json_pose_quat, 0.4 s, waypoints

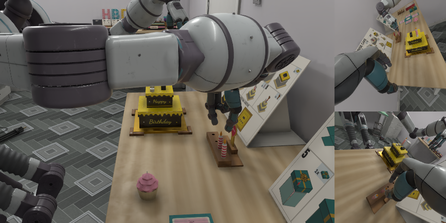R 744 -310 885, 0 0 -100, -46 89 0, 16, tips 21 33 153, 23 83 154, 9 54 92. L 716 240 1004, 0 0 -100, -37 93 0, 68, tips 22 -14 153, 30 -102 155, 6 -102 154. Base. Camera 487 -1012 1239, 14 91 -40, 99 -15 0
{"right": {"position": [0.744, -0.310, 0.885], "rotation": [0.000, -0.238, 0.971, 0.000], "gripper": 0.016, "thumb": [0.021, 0.033, 0.153], "index": [0.023, 0.083, 0.154], "middle": [0.009, 0.054, 0.092]}, "left": {"position": [0.716, 0.240, 1.004], "rotation": [0.001, -0.190, 0.982, -0.002], "gripper": 0.068, "thumb": [0.022, -0.014, 0.153], "index": [0.030, -0.102, 0.155], "middle": [0.006, -0.102, 0.154]}, "base": [0.000, 0.000, 0.000]}

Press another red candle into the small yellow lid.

{"right": {"position": [0.744, -0.310, 0.879], "rotation": [0.001, -0.237, 0.971, 0.000], "thumb": [0.021, 0.032, 0.153], "index": [0.022, 0.084, 0.154], "middle": [0.009, 0.054, 0.093]}, "left": {"position": [0.716, 0.240, 1.003], "thumb": [0.021, -0.014, 0.153]}}
